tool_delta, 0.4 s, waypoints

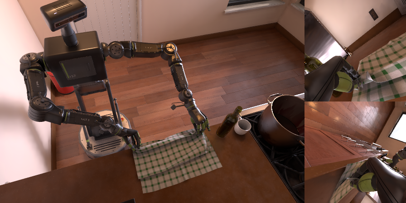R -60 992 389, 47 46 -76, 63 43 65, 0, tips 14 39 126, 21 50 126, 4 48 126, -13 47 122, -27 48 109. L 300 982 494, 25 86 -44, -42 50 75, 0, tips 15 -36 125, 22 -51 126, 3 -52 126, -12 -47 122, -27 -90 109. Camera 1946, 3 81 58, 100 -3 0

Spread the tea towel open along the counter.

R505503501t501509498i499495499m500497499r500500500l500500500 L500505503500500500499t501484495i499509496m501505498r500499500l500500500
